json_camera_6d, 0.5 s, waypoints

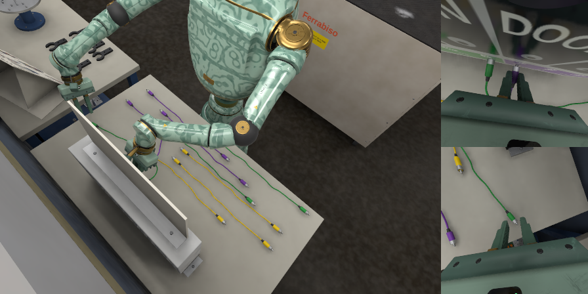R -533 -141 1063, 6 80 59, -76 42 -49, 25. L -297 89 952, -37 69 62, -72 -63 28, 12. Base. Camera 982, 9 -49 -87
{"right": {"position": [-0.533, -0.141, 1.063], "rotation": [0.643, 0.421, -0.640, -0.763, 0.419, -0.492], "gripper": 0.025}, "left": {"position": [-0.297, 0.089, 0.952], "rotation": [-0.588, 0.343, -0.732, -0.721, -0.632, 0.283], "gripper": 0.012}, "base": [0.000, 0.000, 0.000]}

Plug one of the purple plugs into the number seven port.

{"right": {"position": [-0.534, -0.139, 1.064], "rotation": [0.643, 0.421, -0.640, -0.764, 0.420, -0.490], "gripper": 0.025}, "left": {"position": [-0.303, 0.094, 0.948], "rotation": [-0.582, 0.335, -0.740, -0.722, -0.631, 0.282], "gripper": 0.000}, "base": [0.000, 0.000, 0.000]}
